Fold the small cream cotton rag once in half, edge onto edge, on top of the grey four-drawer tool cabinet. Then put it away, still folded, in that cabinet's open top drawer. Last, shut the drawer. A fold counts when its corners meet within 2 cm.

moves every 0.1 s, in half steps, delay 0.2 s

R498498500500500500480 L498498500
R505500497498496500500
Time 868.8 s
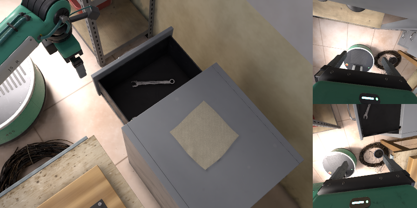C570 R450676347499600501561501421110e391633276 L398665465500600500560500420110e323623520

R518504491496488499500
R536506484496480501500
R549510479494472501500
R555512478492468500500
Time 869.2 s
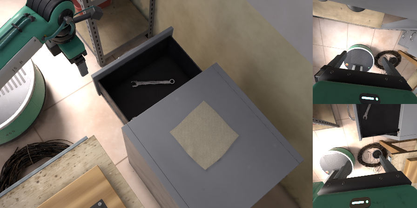C570 R454677345499600499567499426090e393634277 L398665464500600500560500420110e323623520

R557512476490468500500 L496498501
R558512474490468500500
R558512474492466499500
R560512475492466499500
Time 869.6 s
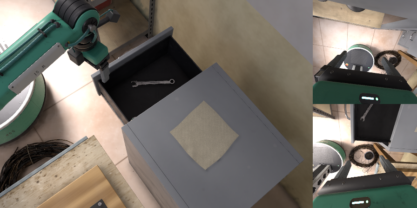C570 R467681340499600492583496445090e400635281 L398665465500600500560500420110e323623520

R560514475490466500500
R559512477490466500500
R559512477492466499500
R560512475492468499500
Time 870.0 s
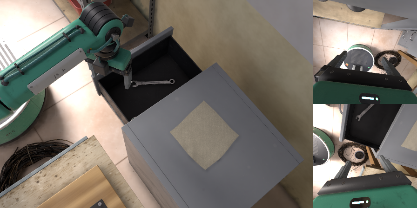C570 R481684335502599486595494469090e406635286 L398665465500600500560500420110e323623520

R560510475490468498500
R561510477490466498500
R561512477492466499500
R561512477492466499500
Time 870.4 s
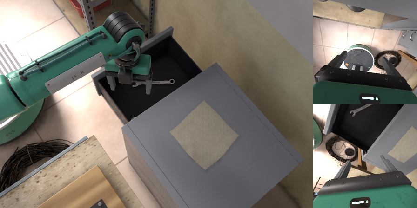C570 R495687329506598480600493494090e411634292 L398665465500600500560500420110e323623520

R559510477490466498500
R559510477490466498500
R561512477492468500500
R561512477492468500500
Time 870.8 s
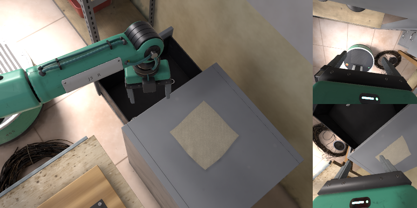C570 R509691324512596476598493520090e417634299 L398665465500600500560500420110e323623520

R561510479490466498500
R561510477490466498500
R561510477492466499500
R561510479492466499500
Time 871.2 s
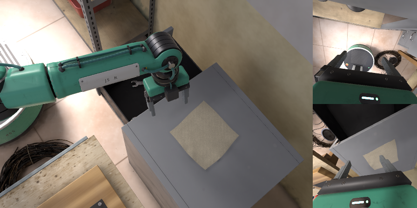C570 R523694318517595473590496544090e424637307 L398665465500600500560500420110e323623520

R557510480492468499500
R548508485494474499500
R534504490496480497500
R520500494496488497500
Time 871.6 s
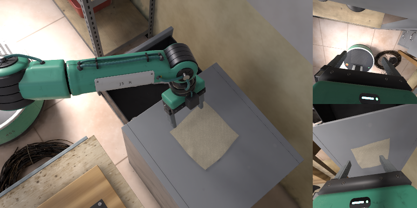C570 R535697314523593473577500564090e430641315 L398665465500600500560500420110e323623520

hold
R500496502
hold
hold
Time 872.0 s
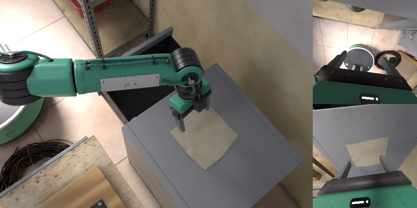C570 R538698313525593473573500568090e432643316 L398665465500600500560500420110e323623520

hold
R496496499
R494494499
hold
R496494501
R496496501
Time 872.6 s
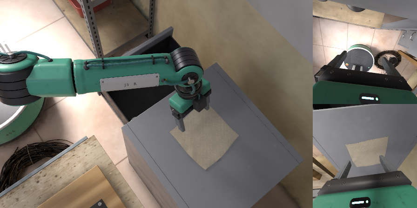C570 R538697313525593473574500568090e431642316 L398665465500600500560500420110e323623520

hold
R496498499
R499516504
R504538509
R508556512
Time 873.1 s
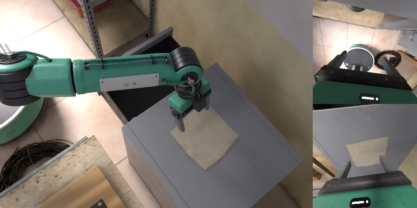C570 R538699313525593473574500568090e432643316 L398665465500600500560500420110e323623520

R510564512
R504554509
R501536504
R498516502
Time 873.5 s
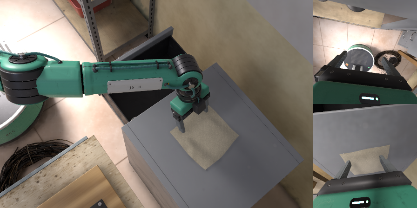C570 R540712315525593472574500568090e434648319 L398665465500600500560500420110e323623520

R496508499
L500500500
hold
R496508499
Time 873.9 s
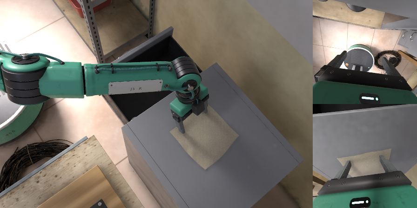C570 R541713316526593473574499568090e435649319 L398665465500600500560500420110e323623520

R480504500
R461500503
R442500505500502502500e470474454
R433500508500506502500
R429500509500506500500
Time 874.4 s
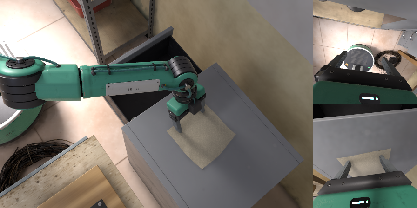C570 R536713316526593473574499568090e430645311 L398665465499600500560500420110e323623520

R428500507500506500500
R429500507
R429500507500504502500
R429500509500506502500
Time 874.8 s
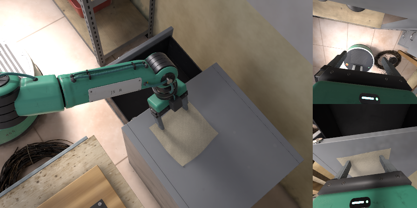C570 R521713318525593472576499565090e421643299 L398665464500600500560500420110e323623520

R429500509500506502500
R438500507500506502500
R446498504
R465480504500504500500e485498485
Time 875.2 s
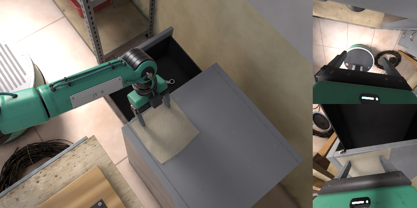C570 R507713321524593471578500562090e414645289 L398665465500600500560500420110e323623520

R484458501e490482498
R493452505501508492500
R495462507503518484500
R492474509504524478500
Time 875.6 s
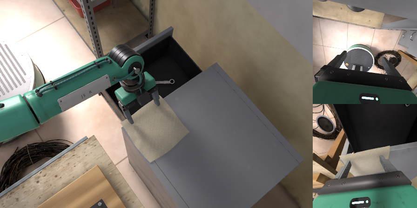C570 R501708321524592470580499560090e411644286 L398665465500600500560500420110e323623520

R492482511504524476500
R492488511504524476500
R492492509505526474500
R494494511505526474500
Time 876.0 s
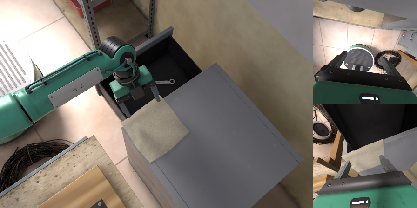C570 R500703324533589468588483545090e408644284 L398665464500600500560500420110e323623520

R492494511504526476500
R492494511504524476500
R492494511505524474500
R492494509505526474500
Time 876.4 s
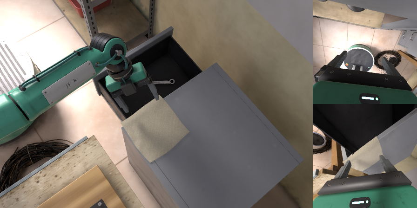C570 R499703326542583464590465526090e408644283 L398665465500600500560500420110e323623520

R490494508505526474500
R490494510505524474500
R490494510505524474500
R490494508504526476500
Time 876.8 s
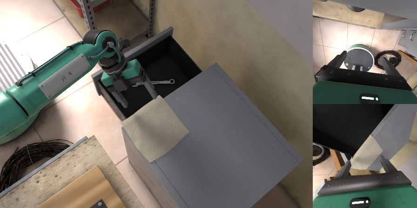C570 R498702328550576458585448507090e408645283 L398665465500600500560500420110e323623520

R492494509504526476500
R492496509505526474500
R490496508505524474500
R490498508504524476500
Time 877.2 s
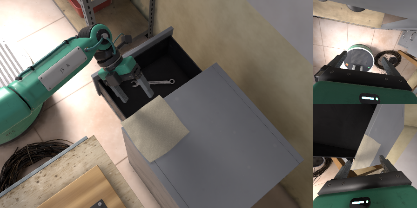C570 R496701330554568450574433489090e411644286 L398665465500600500560500420110e323623520

R490500508504524476500
R493504507504526476500
R493508503505526474500
R496518501504524476500
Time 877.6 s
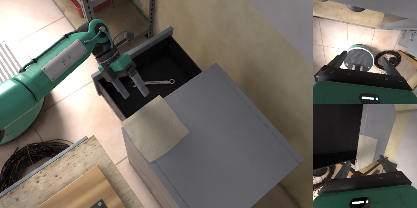C570 R495702332555559442557422474090e414642291 L398665465500600500560500420110e323623520

R498526498504522476500
R501524496504518480500
R501518496503514486500
R498510498503508493500
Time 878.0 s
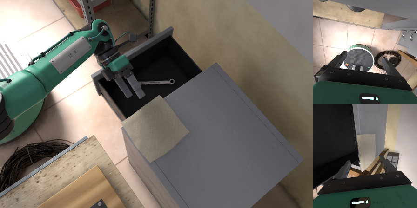C570 R495707331554551433536414463090e419642296 L398665465500600500560500420110e323623520

hold
R498498500500500500500
hold
R498498500500500500460
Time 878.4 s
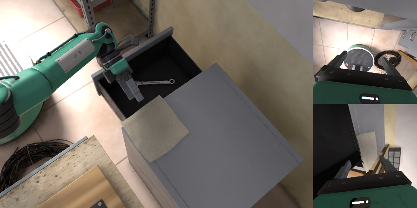C570 R495709331553550431530413460090e420643297 L398665464500600500560500420110e323623520

R501502492500500500460
R507508483500500500463
R512512478
R514512478
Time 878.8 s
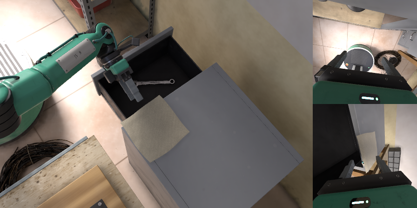C570 R496710330553550431530413460047e420644296 L398665465500600500560500420110e323623520

R512510478
R510512479
R507506487
hold
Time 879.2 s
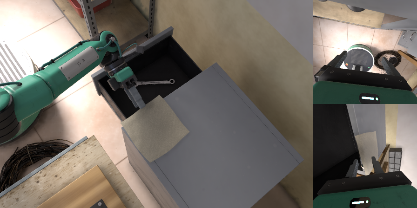C570 R499713325553550431530413460043e420646295 L398665465500600500560500420110e323623520

R498496500
hold
R498498500500500500460
R498496500500500500460
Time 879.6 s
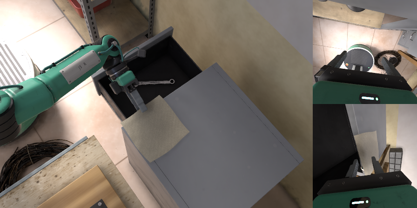C570 R500714324553550431530413460043e420647294 L398665465500600500560500420110e323623520

R498496502500500500464
hold
hold
hold
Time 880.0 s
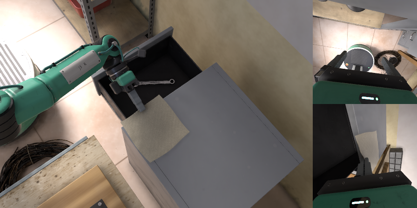C570 R500714324553550431530414460002e420647295 L398665465500600500560500420110e323623520

R498488498505500505500
R499476496512500510500
R499466494518500514500
R501462492523498517500
R506464489525498519500
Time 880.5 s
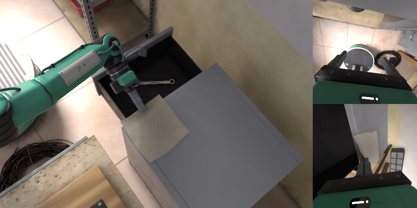C570 R500711324550557435535418455002e417648290 L398665464500600500560500420110e323623520

R509466485527500521500
R509468483527502521500
R510470481527500519500
R512474480527500519500
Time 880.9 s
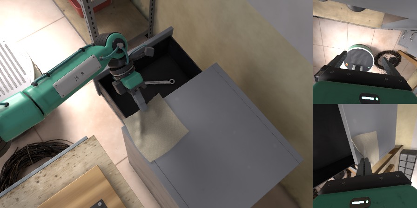C570 R502704321540575448546434441002e413652285 L398665464500600500560500420110e323623520

R512480478527500521500
R515484476527500521500
R515488476527500521500
R515492474527500519500
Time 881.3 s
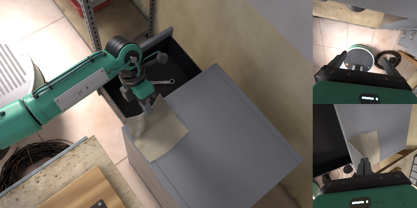C570 R505699317527590465555456429002e413652285 L398665464500600500560500420110e323623520

R517494473527500519500
R520500469525500519500
R522506468523500519500
R525514466523500517500
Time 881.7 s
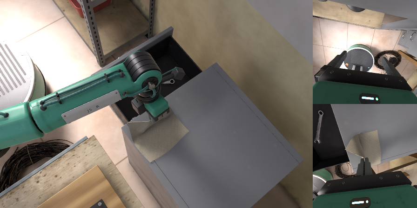C570 R510698311512598484560480423002e416649289 L398665464500600500560500420110e323623520

R522520470520500514500
R517524475514500511500
R514524480509500506500
R512522482507500505500
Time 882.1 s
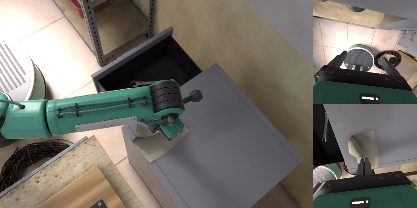C570 R515702304500600500561500421002e423649297 L398665464500600500560500420110e323623520

R507522485507500505500
R507524487506500503500
R507520487504500503500
R501510492
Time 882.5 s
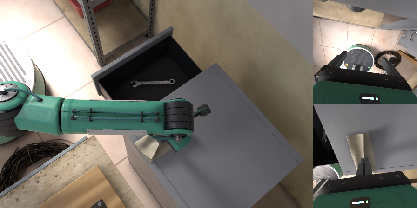C570 R518708300496600506561507421002e428653303 L398665465500600500560500420110e323623520

hold
hold
hold
R496498501500500500524
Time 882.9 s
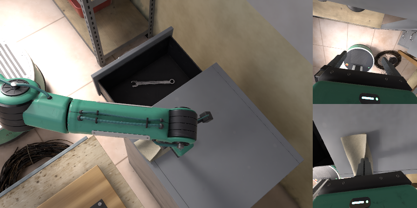C570 R519710298495600507561509422002e429654305 L398665464500600500560500420110e323623520

hold
hold
hold
hold
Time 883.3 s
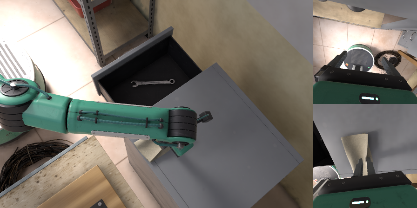C570 R519710298495600507561509422026e429654305 L398665465500600500560500420110e323623520

hold
R498476498
R501458496500498500500
R498460500498488500500
R496474501496478499500
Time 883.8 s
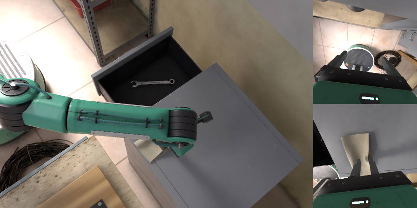C570 R520708298495600507561509422026e430653307 L398665464500600500560500420110e323623520

R493484503496472497500
R493490503496468497500
R491492502496466499500
R491494502496466499500
